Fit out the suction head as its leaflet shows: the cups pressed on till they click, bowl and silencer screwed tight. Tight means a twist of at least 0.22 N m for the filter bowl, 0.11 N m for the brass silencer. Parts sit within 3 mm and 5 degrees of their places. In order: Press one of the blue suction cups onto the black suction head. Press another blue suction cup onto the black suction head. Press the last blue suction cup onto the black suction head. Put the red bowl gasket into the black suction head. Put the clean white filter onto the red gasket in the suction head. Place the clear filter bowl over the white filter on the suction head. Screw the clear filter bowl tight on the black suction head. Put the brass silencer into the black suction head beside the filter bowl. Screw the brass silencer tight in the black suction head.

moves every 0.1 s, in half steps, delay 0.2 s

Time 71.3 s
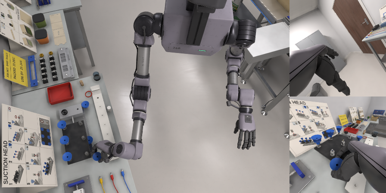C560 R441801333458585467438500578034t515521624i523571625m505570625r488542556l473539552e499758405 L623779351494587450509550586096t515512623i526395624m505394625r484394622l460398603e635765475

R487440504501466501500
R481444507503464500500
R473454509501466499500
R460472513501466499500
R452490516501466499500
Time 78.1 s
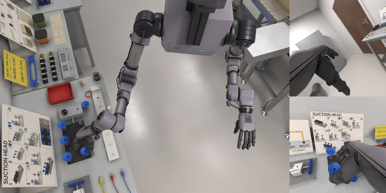C560 R427785339490586451403502523061t515509624i524584625m505584625r489540566l473538560e479768433 L623779351494586450509550586096t515512623i526395624m505394625r484394622l460398603e635765475

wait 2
Ri500501500m500499500
Rt500495501i501506501m500489497
Rt500488501i501513501m500468479
Rt500483500i501516500m500463461
Rt500485498i501513498m500475457
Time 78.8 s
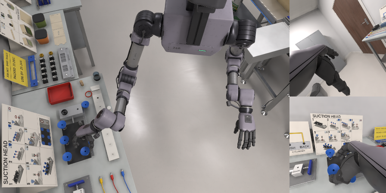C560 R427783340490586451403502523061t515507624i524586626m505581624r489540566l473538560e478768433 L623779351494586450509550586096t515512623i526395624m505394625r484394622l460398603e635765475

Rm500491472
hold
Rm500499496
hold
hold
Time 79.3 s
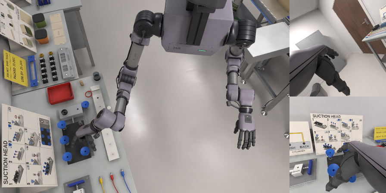C560 R427783340490586451403502523071t515489623i526604625m505544576r489540566l473538560e478768433 L623779351494586450509550586096t515512623i526395624m505394625r484394622l460398603e635765475

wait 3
R504506504500506500500t500506501i499494501
R508512511500514500500t500509501i499491501
R514520517500522500500t500511501i499489501
R514522520497526500500t500511500i499490500
R515526524497532500500t500511500i499490500
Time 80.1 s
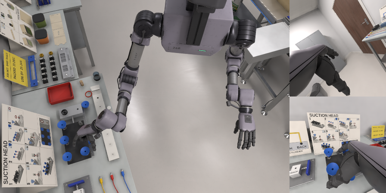C560 R428785341487586451404502529060t515495624i525597626m505543574r489540566l473538560e480768433 L623779351494586450509550586096t515512623i526395624m505394625r484394622l460398603e635765475

R516528526499534501500t500511500i499489500
R519530526499536501500t500506500i499495500
R519528526499536501500t500505500i499495500
R518528527500536500500t500507500i499493500m500500499l500500499
R518528527499536499500t500499500i500499500m500501500l500499500
